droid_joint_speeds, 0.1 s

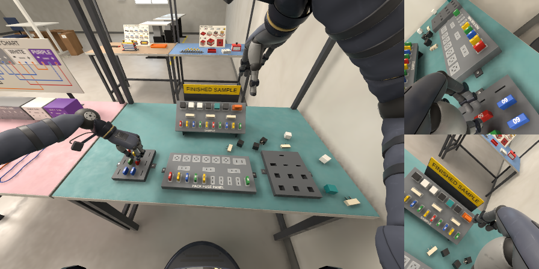R joints 105 34 -60 106 -104 111 -115, 494 -123 399, 0 0 -100, 100 0 0, 96, tips 15 -12 123, 21 106 124, 4 106 125, -13 107 122, -28 104 102. L joints 87 66 -99 93 125 -66 -78, 478 294 67, 0 0 -100, 6 100 0, 13, tips 15 -33 124, 24 -60 126, 7 -61 125, -10 -41 66, -22 -39 60. Torso joints 690. Base. Head 0 45. Camera 131 0 554, 71 0 -71, 0 -100 0

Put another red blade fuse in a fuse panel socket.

[0.00, 0.00, 0.00, 0.00, 0.00, 0.00, 0.00, 0.00, 0.000, 0.000, 0.000, 0.000, 0.000, 0.000, 0.000, 0.000, 0.000, 0.000, 0.000, 0.000, 0.000, 0.000, 0.000, -0.06, -0.01, 0.00, 0.00, -0.02, 0.05, -0.02, 0.86, 0.000, 0.000, 0.000, 0.000, 0.000, 0.000, 0.000, 0.000, 0.000, 0.000, 0.000, 0.000, 0.000, 0.000, 0.000, 0.000, 0.000, 0.000, 0.00, 0.00, 0.00]
